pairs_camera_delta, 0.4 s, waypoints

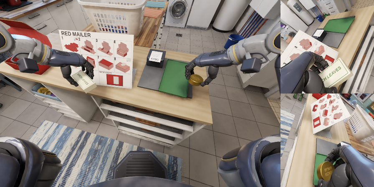R 227 -57 427, 0 59 81, -75 -54 39, 46, tips 15 16 124, 20 77 125, 4 79 125, -12 72 122, -28 90 109. L -231 -58 428, 0 58 81, -74 54 -39, 44, tips 15 -14 124, 21 -73 125, 4 -73 125, -13 -72 122, -28 -69 109. Base. Head 0 54. Camera 1427, 0 -58 -81

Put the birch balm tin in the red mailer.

R: position x=+0 y=+0 z=+0 rotation rx=+0.0 ry=+0.1 rz=-0.1 grip=-15 thumb thumb_x=+0 thumb_y=+17 thumb_z=-2 index index_x=-1 index_y=-9 index_z=-2 middle middle_x=+0 middle_y=-7 middle_z=-1 ring ring_x=+0 ring_y=-1 ring_z=+0 little little_x=+0 little_y=+0 little_z=+0 | L: position x=+0 y=+0 z=+0 rotation rx=+0.0 ry=+0.1 rz=-0.1 grip=-15 thumb thumb_x=-2 thumb_y=-19 thumb_z=-3 index index_x=-1 index_y=+8 index_z=-1 middle middle_x=+0 middle_y=+7 middle_z=-2 ring ring_x=+0 ring_y=+2 ring_z=+0 little little_x=+0 little_y=+1 little_z=+0 | base forward=+7 left=+77 turn_left=-1.4
